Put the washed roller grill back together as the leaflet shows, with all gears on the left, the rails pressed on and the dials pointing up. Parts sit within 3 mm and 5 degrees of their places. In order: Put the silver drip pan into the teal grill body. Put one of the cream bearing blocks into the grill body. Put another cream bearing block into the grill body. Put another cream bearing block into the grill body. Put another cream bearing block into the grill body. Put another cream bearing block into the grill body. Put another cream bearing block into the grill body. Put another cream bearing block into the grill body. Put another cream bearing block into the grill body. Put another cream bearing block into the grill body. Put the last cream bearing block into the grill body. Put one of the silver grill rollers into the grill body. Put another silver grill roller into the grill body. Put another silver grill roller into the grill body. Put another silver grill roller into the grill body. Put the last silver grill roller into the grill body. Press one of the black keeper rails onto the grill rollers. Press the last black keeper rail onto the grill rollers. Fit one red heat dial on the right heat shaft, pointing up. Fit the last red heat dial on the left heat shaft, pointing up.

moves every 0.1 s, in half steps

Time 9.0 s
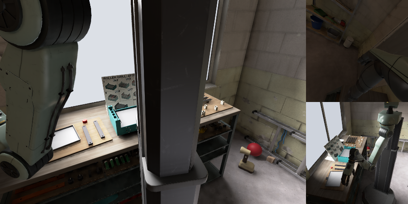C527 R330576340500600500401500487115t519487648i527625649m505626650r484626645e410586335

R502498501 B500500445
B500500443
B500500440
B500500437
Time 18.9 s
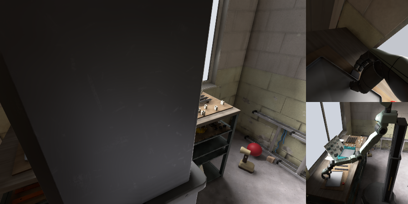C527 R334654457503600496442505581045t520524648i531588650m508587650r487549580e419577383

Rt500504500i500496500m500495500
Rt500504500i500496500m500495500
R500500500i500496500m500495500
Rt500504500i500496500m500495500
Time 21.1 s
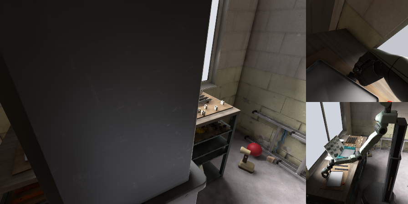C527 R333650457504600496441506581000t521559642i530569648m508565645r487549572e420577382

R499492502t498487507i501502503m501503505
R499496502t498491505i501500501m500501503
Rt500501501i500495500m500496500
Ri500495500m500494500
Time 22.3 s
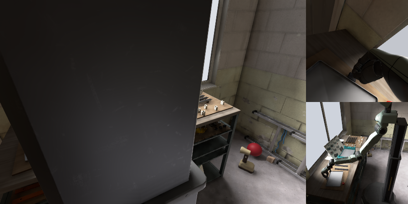C527 R333649457504600496441506581000t520554647i530563649m509561649r487549574e420577382

Rr500500497
R500498500r500501497
Rr500501497
Ri498483492r500501497e501512498
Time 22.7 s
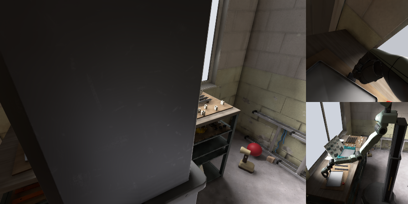C527 R333649457504600496441506581000t519554647i528563649m509561649r487550571e420577382

Rr500501497e501522498
Re501526498
Rr499502499e500528500
Re500532500
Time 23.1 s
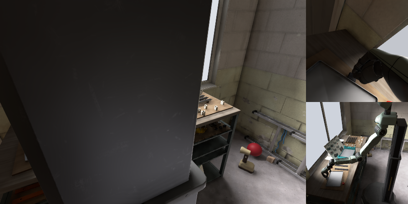C527 R333649457504600496441506581000t520554647i530563649m509561649r486551568e420583382

R500498500r500501500e500536500
Re499538502
Re499538502
Re497536503
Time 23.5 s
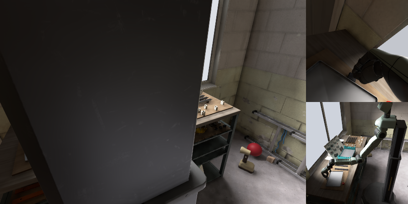C527 R333649457504600496441506581000t520554647i530563649m509561649r486552567e420592381

Re497536503
Re496536505
Re496536505
Re496534505
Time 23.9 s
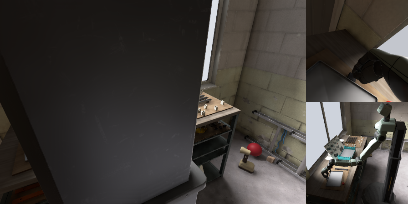C527 R333649457504600496441505581000t520554647i530563649m509561649r486552567e420600382

R500500500e495534506
Re493532505
Re495526506
R500502500e496520505
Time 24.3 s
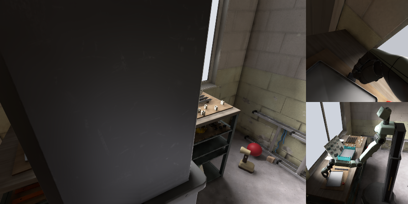C527 R333649457504600496441506581000t520554647i530563649m509561649r486552567e419607383

Re497514503
hold
Re497506503
hold
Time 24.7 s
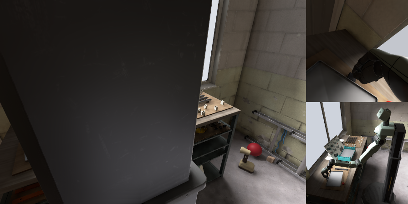C527 R333649457504600496441506581000t520554647i530563649m509561649r486552567e418609383

hold
hold
hold
R500500500500494500500
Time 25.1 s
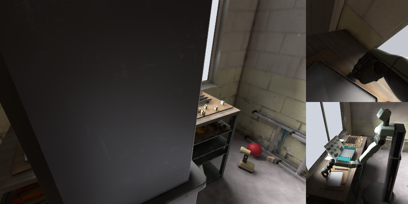C527 R333649457504600496441506580000t520554647i530563649m509561649r486552567e418610383

R502498501500486500500
R502496501500478500500
R501494498500472503500
R501494498500470503500
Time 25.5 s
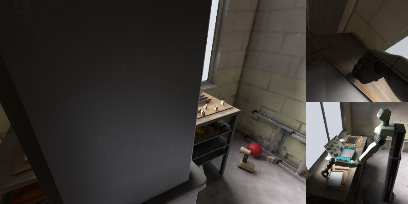C527 R333648457504600497427505568000t520554647i530563649m509561649r486552567e420610385

R501494498500468500500
R501494498500468500500
R503496500499470502500
R503496500499470502500
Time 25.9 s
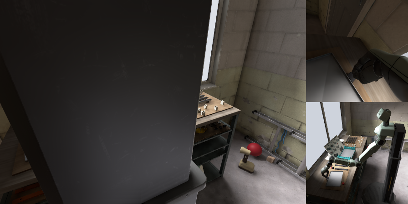C527 R334647456504600498413505548000t520554647i530563649m509561649r486552567e421609388

R501496498500470503500
R500498500500470503500
R500496500499470502500
R502494501499470502500
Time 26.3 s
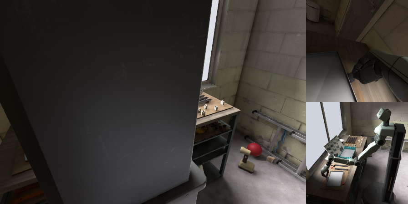C527 R334646456503600499404503526000t520554647i530563649m509561649r486552567e421606392

R503496500499470502500
R501494498500470500500
R500492500500470500500
R501494498499468502500
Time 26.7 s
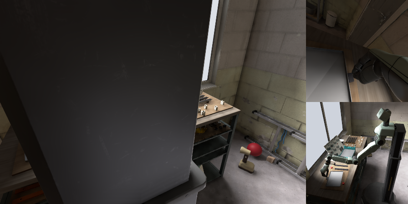C527 R334645455503600500400503503000t520554647i530563649m509561649r486552567e420602396

R501496498499468502500
R501496498499470502500
R498494499499470502500
R500494500500470500500
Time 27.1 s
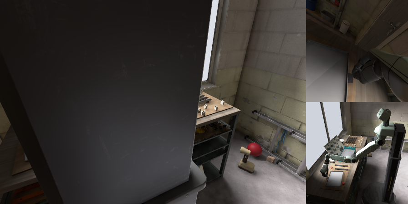C527 R334644455502600500402502478000t520554647i530563649m509561649r486552567e417597401

R500496500502470501500
R501496498500470503500
R504496498499470502500
R501496498500470500500
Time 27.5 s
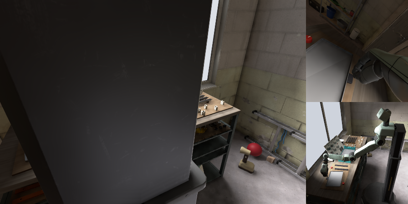C527 R334643454501600501410501456000t520554647i530563649m509561649r486552567e415590406

R500496500500472500500
R500494500499476502500
R500494500499482502500
hold
